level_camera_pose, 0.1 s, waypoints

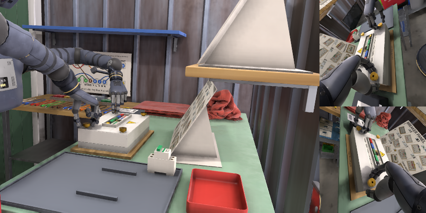R -256 270 978, -1 100 0, 78 1 63, 34, tips 15 22 124, 24 71 125, 6 71 125, -10 40 66, -22 39 59. L -196 270 1248, -1 100 0, -32 -1 95, 33, tips 15 -22 124, 23 -71 125, 6 -71 125, -10 -40 66, -21 -39 60. Base. Camera 1192, 1 19 98, 100 -5 0
R436567494499600500578501563034t500500500i500500500m500500500r500500500l500500500 L451567562499600500468499595033t500500500i500500500m500500500r500500500l500500500 B500500500

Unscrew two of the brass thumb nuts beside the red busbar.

R436568495500600500599500486034i500499500l500501500 L451567562500600500547500588034l499500500
